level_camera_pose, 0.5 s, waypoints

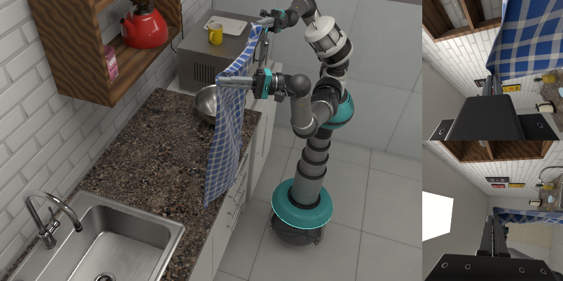R 172 671 1280, -62 -27 -74, -12 96 -24, 2. L 32 657 915, -99 -10 -5, -9 99 -11, 2. Camera 2241, 0 70 72, 100 0 0
R543668570438473426488596476002 L508664479401490495491599489002

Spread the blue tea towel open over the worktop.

R546666569442477422484597483000 L510666474401491493491600499000
